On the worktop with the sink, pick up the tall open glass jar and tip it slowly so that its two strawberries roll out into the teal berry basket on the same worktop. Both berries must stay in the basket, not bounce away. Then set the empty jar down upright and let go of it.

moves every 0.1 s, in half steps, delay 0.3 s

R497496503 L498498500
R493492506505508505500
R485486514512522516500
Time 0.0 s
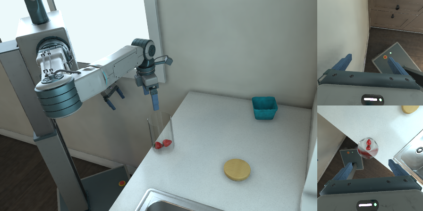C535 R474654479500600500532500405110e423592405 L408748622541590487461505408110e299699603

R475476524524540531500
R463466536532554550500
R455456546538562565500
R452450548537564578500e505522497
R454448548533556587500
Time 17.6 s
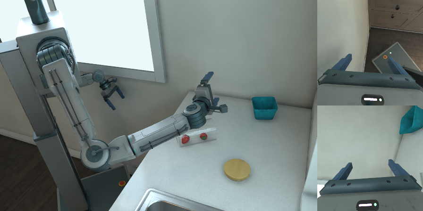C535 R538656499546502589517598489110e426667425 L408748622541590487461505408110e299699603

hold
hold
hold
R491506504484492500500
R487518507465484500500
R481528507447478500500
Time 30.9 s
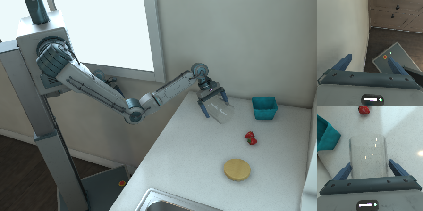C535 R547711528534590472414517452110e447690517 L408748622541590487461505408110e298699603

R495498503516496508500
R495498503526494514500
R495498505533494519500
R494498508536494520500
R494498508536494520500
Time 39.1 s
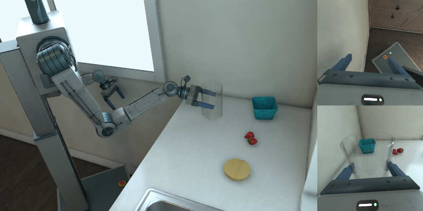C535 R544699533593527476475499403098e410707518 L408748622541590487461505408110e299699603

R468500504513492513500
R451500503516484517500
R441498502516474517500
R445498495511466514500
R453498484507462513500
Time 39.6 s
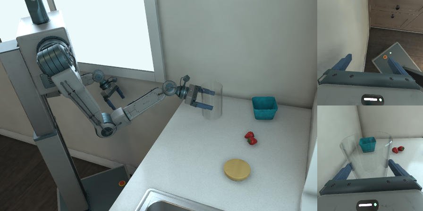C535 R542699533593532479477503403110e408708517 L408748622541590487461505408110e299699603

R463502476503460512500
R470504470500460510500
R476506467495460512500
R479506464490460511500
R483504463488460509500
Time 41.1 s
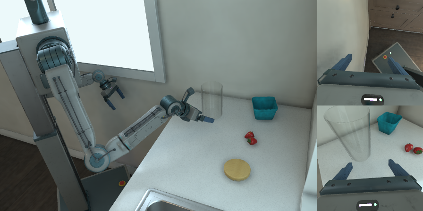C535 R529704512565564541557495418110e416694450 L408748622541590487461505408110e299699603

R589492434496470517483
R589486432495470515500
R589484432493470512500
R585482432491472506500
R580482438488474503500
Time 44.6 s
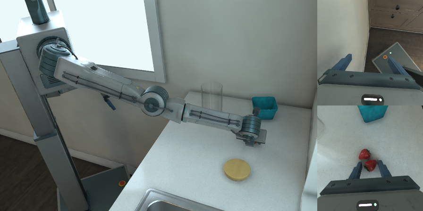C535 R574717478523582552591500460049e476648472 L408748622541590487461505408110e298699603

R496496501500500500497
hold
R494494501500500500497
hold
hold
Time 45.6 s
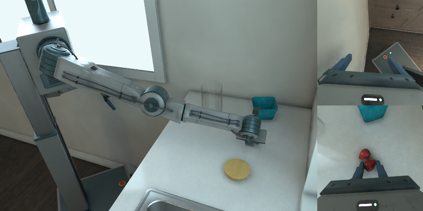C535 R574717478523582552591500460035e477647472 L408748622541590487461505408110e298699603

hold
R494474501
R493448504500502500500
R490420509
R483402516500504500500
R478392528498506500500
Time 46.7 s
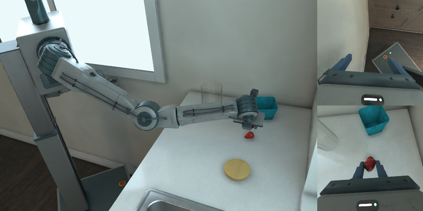C535 R571694483525584549589500455034e467662464 L408748622541590487461505408110e298699603

R448434574493524506500
R443442579493524506500
R440452584493522506500
R436460587495520505500
R435470590495516505500
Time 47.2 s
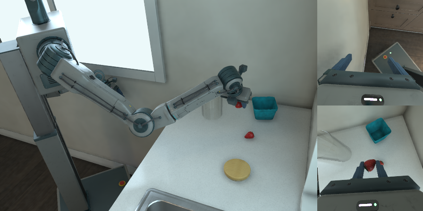C535 R562678495529587540581500441034e463667466 L408748622541590487461505408110e299699603

R435480590497514503500
R435492591497510503500
R437504591
R452524583
R471544569
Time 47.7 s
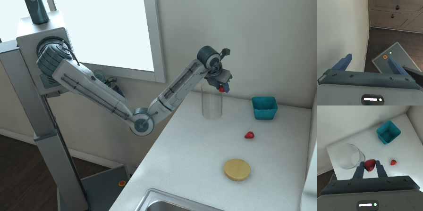C535 R548670515532589532571500429034e461675477 L408748622541590487461505408110e299699602

R493558549
R508560533
R515556521
R516548517
R513540513
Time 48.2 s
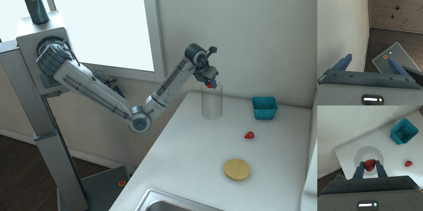C535 R540677532532590530569500428034e455684492 L408748622541590487461505408110e299699603

R509532512
R504518509
hold
hold
R498498499
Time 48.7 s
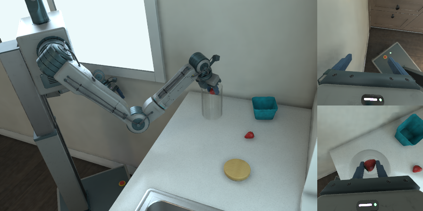C535 R543689536532590530569500428034e453687496 L408748622541590487461505408110e298699603

hold
hold
hold
R498496500500500500510
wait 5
R495488495
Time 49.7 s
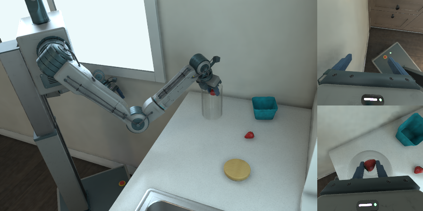C535 R544690537532590530569500428034e452687497 L408748622541590487461505408110e299699603

R489472490
R482452484
R476438479
R477428471
R482424459
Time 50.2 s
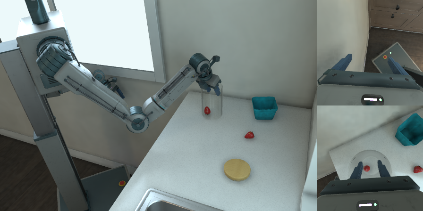C535 R543687536532590530569500428044e453686495 L408748622541590487461505408110e299699603

R499434443501504498500
R522456421503506497500
R541482406505510495505
R550502400506514492500
R552516401506518490511
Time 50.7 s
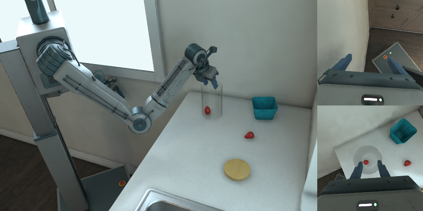C535 R540673528533590530569499427044e457682488 L408748622541590487461505408110e299699603

R551526404508520490500
R550536408507522488504
R549546412507522488500
R544558418507522488500
R542568424507520488500
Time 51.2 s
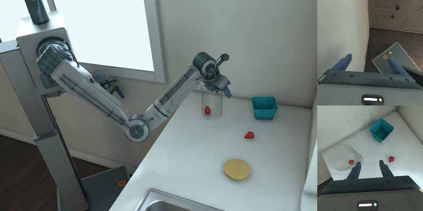C535 R551674506541586530560500420055e456677468 L408748622541590487461505408110e298699603

R534578434506518490500
R526584446504514491500
R519578460502510493504
R510566475
R505544488
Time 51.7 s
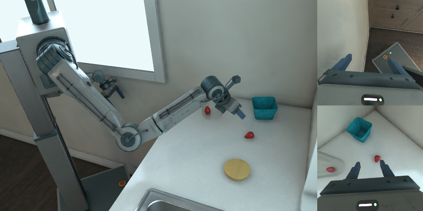C535 R562690486553580527545500411059e448677455 L408748622541590487461505408110e299699603

hold
R498502500500502500497
hold
R496496501
R498496500500500500508
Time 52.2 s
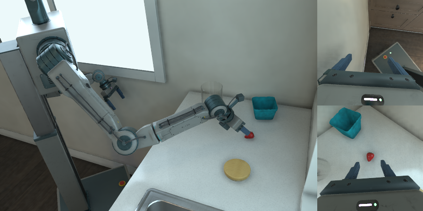C535 R564702482556579526542500409063e446679455 L408748622541590487461505408110e299699603

hold
hold
hold
hold
hold
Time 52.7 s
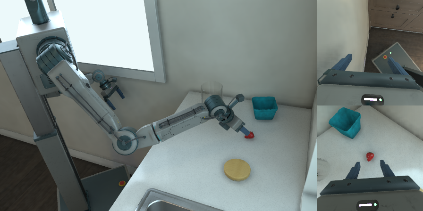C535 R564702481556579526542500409060e446679455 L408748622541590487461505408110e299699603

hold
R497496503
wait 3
R508510508500502498497
R518522514500506498496
R527536518500508498508
R531540519
R530540515498504500500
R526532512500502500497
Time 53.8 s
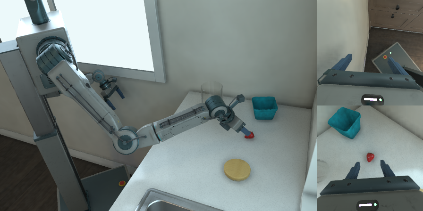C535 R566705483557578525540500408061e448680459 L408748622541590487461505408110e299699603

R521528509
R516522508
R514518509
R510514508498500500508
R505508505498500499497
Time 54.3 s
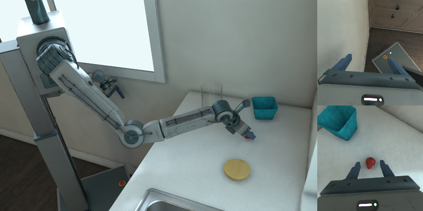C535 R573713486557579524538500407059e451681466 L408748622541590487461505408110e299699603

hold
R498498500500500500497
R498496500500500500497
R498496500500500500497
hold
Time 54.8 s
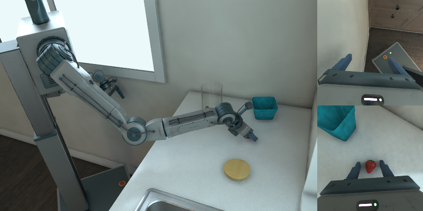C535 R575717487557579523538499407053e453680469 L408748622541590487461505408110e299699603

R497496503500500500497
R496496501500500500497
hold
R498496500
R498496500500500500497
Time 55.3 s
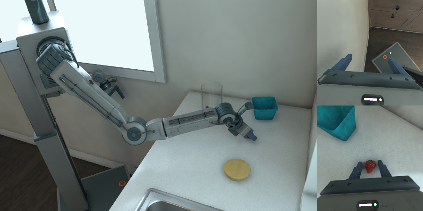C535 R575717487557579523538500407048e454680469 L408748622541590487461505408110e299699603

hold
R499496502500500500497
R498496500500500500497
hold
R496496501
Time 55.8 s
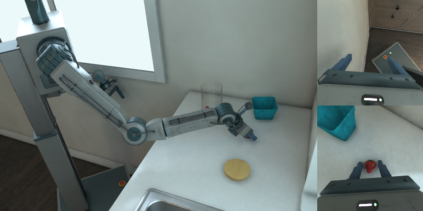C535 R575717487557579523538500407048e454680469 L408748622541590487461505408110e299699603

R496496501500500500497
hold
R498496500500500498497
hold
hold
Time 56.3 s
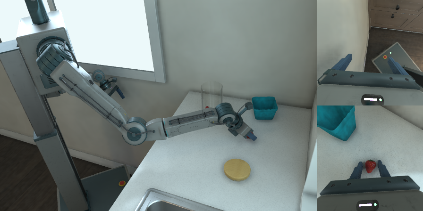C535 R575717487557579523538500407045e454680469 L408748622541590487461505408110e299699603

R499496502500500500497
hold
hold
R496496501500500500496
hold
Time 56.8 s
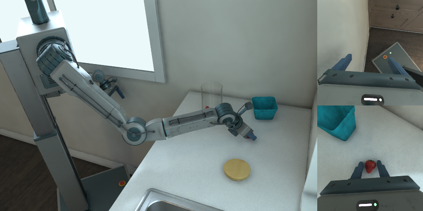C535 R576717487557579523538500407042e454680469 L408748622541590487461505408110e299699603

R496496501500500500497
hold
R498496500500500500497
hold
R498496500500500500497
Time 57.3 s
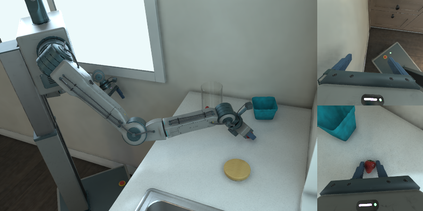C535 R575717487557579523538500407035e453680469 L408748622541590487461505408110e299699603

hold
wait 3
R497472503
R495446503
R492416508
R485398516499500502500
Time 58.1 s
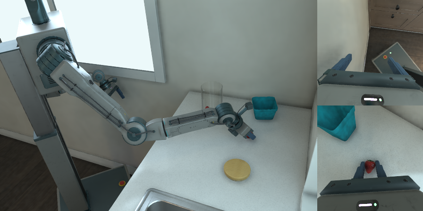C535 R575716487557579523538500407031e454680469 L408748622541590487461505408110e299699603

R477390526499500504500
R469390534498500507500
R461396544496500509500
R455402552495500512500
R446412560495502514500
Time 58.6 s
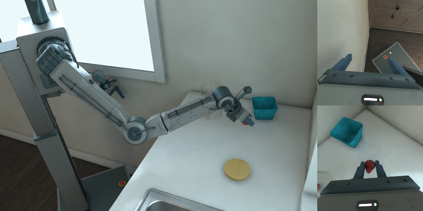C535 R572695491555580522538500407031e455677467 L408748622541590487461505408110e299699603

R440422568495502514500
R433434574495500514500
R429444581495500514500
R425456584495500514500
R422468588496500511500
